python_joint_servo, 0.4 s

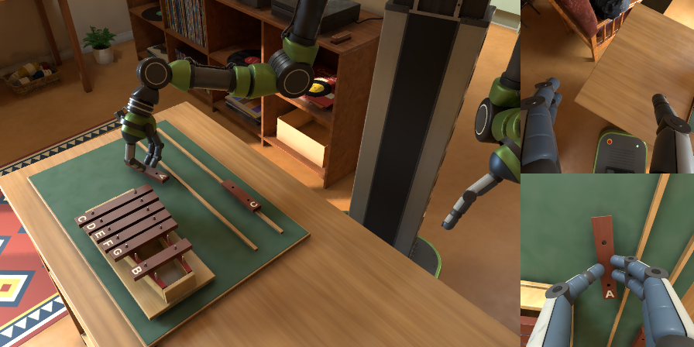R joints 43 8 97 25 -72 141, 471 -521 50, 2 -1 -100, -100 8 -2, 9, tips 0 -13 144, 12 13 146, -12 13 146. L joints 20 -4 137 49 -103 88, 491 260 237, 59 6 -81, 10 -100 0, 126, tips 0 75 145, 12 -74 147, -12 -74 147. Torso joints 643. Base. Camera 1075 168 752, -66 -38 -65, -50 86 0
right.servo_j([0.748, 0.139, 1.697, 0.436, -1.261, 2.467])
right.gripper.move(0.009)
right.move_thumb(0.000, -0.013, 0.144)
right.move_index(0.012, 0.013, 0.146)
right.move_middle(-0.012, 0.013, 0.146)
left.servo_j([0.344, -0.062, 2.394, 0.853, -1.795, 1.528])
left.gripper.move(0.126)
left.move_thumb(0.000, 0.075, 0.145)
left.move_index(0.012, -0.074, 0.147)
left.move_middle(-0.012, -0.074, 0.147)
torso.move(0.643)
base.move(0.000, 0.000, 0.000)

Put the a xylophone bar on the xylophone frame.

right.servo_j([0.739, 0.075, 1.856, 0.613, -1.339, 2.062])
right.gripper.move(0.000)
right.move_thumb(0.000, 0.005, 0.135)
right.move_index(0.012, -0.002, 0.139)
right.move_middle(-0.012, -0.001, 0.140)
